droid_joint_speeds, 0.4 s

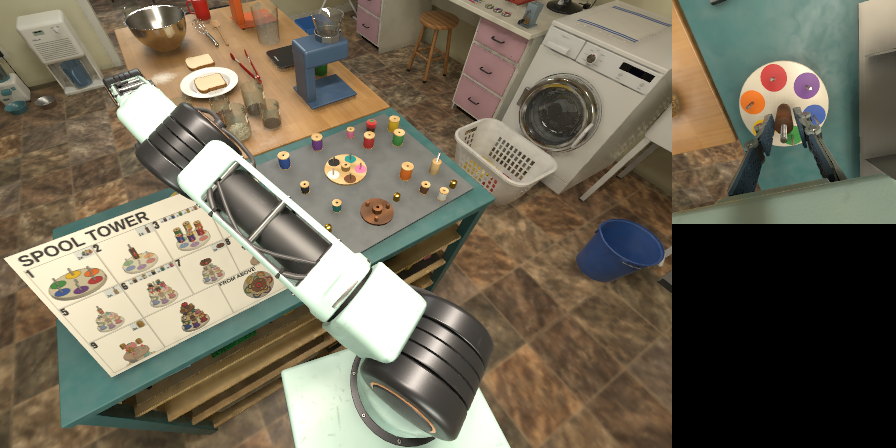R joints -36 70 -24 41 23 73 96, 638 322 84, 0 -1 -100, -97 -24 0, 35. Torso joints 432. Base. Head -18 54. Camera -11 113 698, 56 -18 -81, -30 -95 0

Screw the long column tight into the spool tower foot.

[0.11, -0.03, 0.34, -0.01, -0.32, -0.02, -1.96, 0.75, 0.000, 0.000, 0.000, 0.000, 0.00, 0.00]
